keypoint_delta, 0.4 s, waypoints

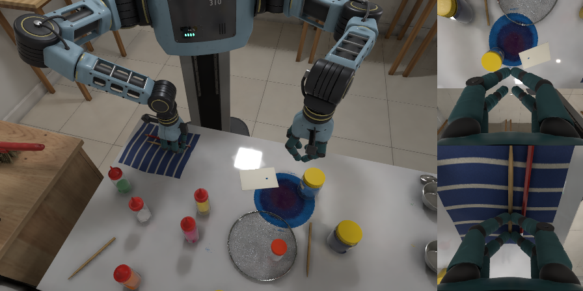R -165 717 528, 1 100 0, 30 0 95, 0, tips 19 -7 131, 19 8 131, -19 7 131, -19 -8 131. L 186 557 387, 0 100 0, -96 0 28, 0, tips 19 8 131, 19 -7 130, -19 -11 131, -19 11 131. Base. Camera 735, -3 80 59, 100 4 0

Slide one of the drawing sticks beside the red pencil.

R495500502500501500500501500t500501500i500499499m500498499r500501499 L500500500496500501505500499t500500500i500501500m500500500r500500500
